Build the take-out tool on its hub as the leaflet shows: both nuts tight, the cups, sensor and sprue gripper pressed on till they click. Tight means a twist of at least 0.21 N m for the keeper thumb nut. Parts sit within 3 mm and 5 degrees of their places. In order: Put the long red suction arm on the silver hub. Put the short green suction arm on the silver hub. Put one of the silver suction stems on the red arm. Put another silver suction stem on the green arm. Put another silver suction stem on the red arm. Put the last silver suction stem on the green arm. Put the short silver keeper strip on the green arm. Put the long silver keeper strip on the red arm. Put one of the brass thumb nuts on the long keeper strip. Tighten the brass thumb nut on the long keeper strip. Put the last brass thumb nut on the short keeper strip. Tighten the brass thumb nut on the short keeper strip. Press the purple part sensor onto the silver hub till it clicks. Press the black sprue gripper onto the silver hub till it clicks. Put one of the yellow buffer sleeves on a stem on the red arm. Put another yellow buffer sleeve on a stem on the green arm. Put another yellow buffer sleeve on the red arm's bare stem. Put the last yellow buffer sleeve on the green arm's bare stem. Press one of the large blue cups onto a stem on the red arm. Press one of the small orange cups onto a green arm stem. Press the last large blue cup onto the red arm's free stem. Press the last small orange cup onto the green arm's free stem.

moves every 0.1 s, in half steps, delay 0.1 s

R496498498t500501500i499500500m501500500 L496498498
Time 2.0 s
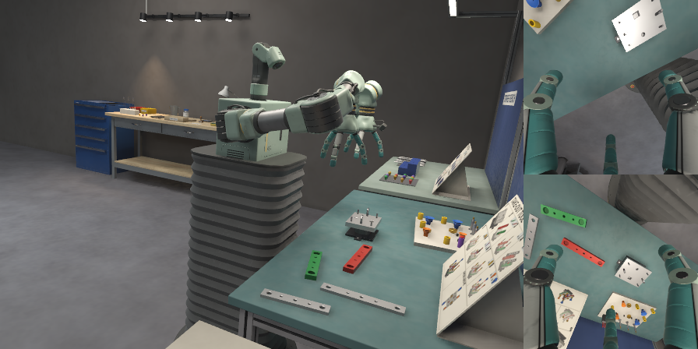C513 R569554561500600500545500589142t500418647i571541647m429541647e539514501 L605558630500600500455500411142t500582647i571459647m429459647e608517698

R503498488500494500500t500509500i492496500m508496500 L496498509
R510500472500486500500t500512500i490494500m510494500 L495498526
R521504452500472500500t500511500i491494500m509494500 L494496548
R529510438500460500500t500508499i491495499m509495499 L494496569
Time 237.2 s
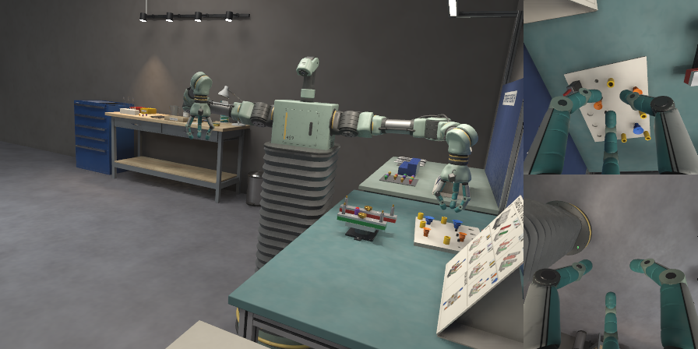C513 R434561687500600500406500535063t500461647i534520647m466520647e415529749 L674589565503600498401503511032t500524646i521488646m479488646e681529637

L618516460497520497500
L593530471497516497500
L565542480497512497500
L537544490
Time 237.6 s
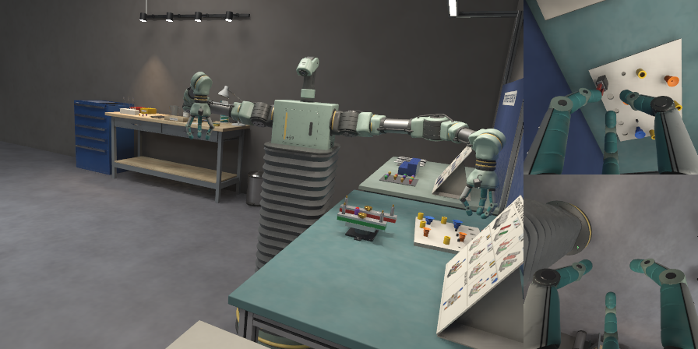C513 R434561687500600500406500535063t500461647i534520647m466520647e415529749 L692592559502600497402503521032t500524646i521488646m479488646e675528629

L519538495
L506524501
hold
hold
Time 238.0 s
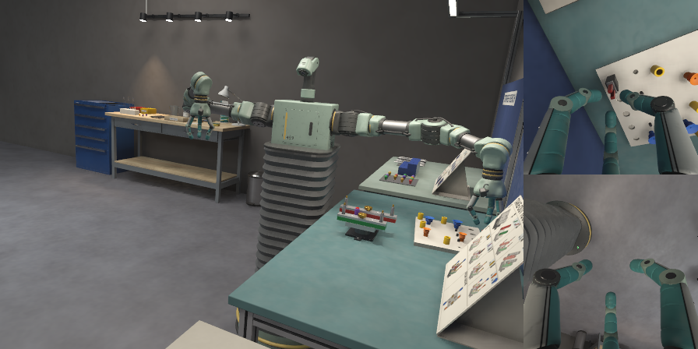C513 R434561687500600500406500535063t500461647i534520647m466520647e415529749 L697599557503600496403504524032t500524646i521488646m479488646e672531626

hold
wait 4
L497496503
hold
hold
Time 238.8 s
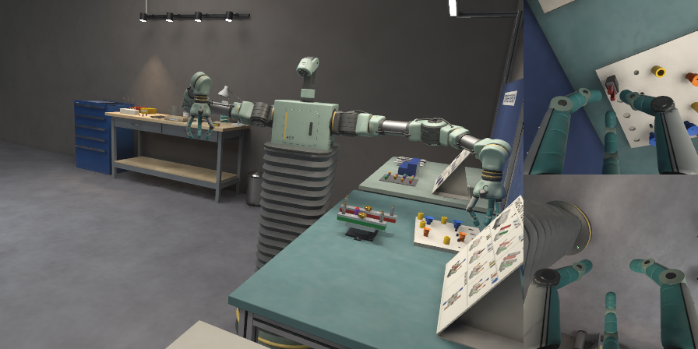C513 R434561687500600500406500535063t500461647i534520647m466520647e415529749 L697599557503600495403504524032t500524646i521488646m479488646e672531626

L498496504
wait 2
L500510504500506500500t500505500i504497500m496497500
L500524504500512500500t500508500i507496500m493496500
L502542505500518500500
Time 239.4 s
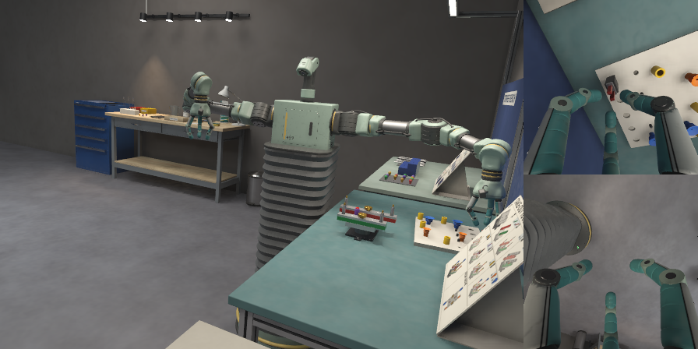C513 R434561687500600500406500535063t500461647i534520647m466520647e415529749 L697599557503600495403504524033t500525646i522488646m479488646e673531626

L501554503500520500500
L501560503500516500500
L501558503
L501548503
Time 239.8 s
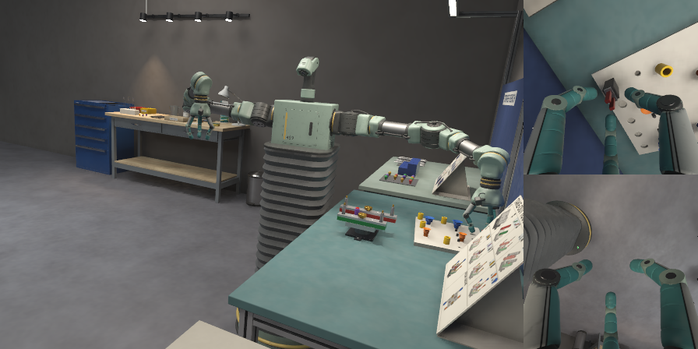C513 R434561687500600500406500535063t500461647i534520647m466520647e415529749 L697607557503600496406504534047t500532646i528484646m473484646e672535625

L498536504
L498520504
hold
hold
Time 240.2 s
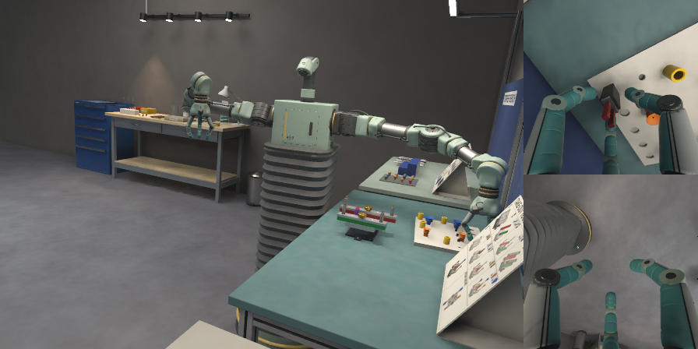C513 R434561687500600500406500535063t500461647i534520647m466520647e415529749 L697614557503600495406504535048t500532646i528484646m473484646e671538624

hold
hold
L499498502500506500500
L501498503501510498500
L501496503501510498500
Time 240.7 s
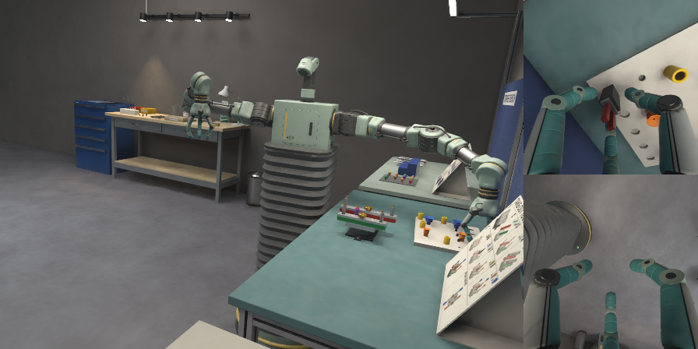C513 R434561687500600500406500535063t500461647i534520647m466520647e415529749 L697615557503600495407504536048t500532646i528484646m473484646e671539624

hold
hold
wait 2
L498498504t500492500i493504500m507504500
Lt500489500i490506500m510506500
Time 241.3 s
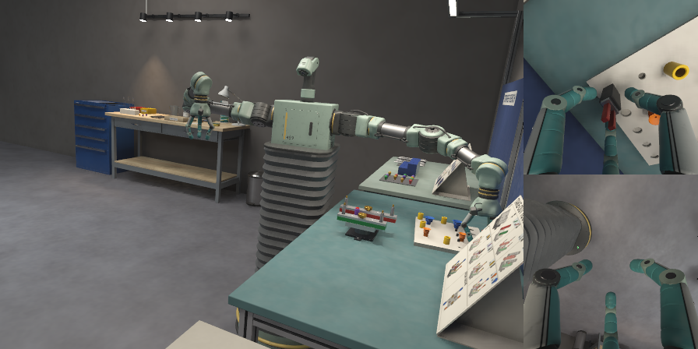C513 R434561687500600500406500535063t500461647i534520647m466520647e415529749 L698614557503600496408505540048t500532646i528484646m473484646e670539624

L499500502t500489500i490506500m510506500
L501500503t500498499i497501499m502501499
L499500502t500493497i489506495m510506495
L498498504t500486493i479511488m521511488
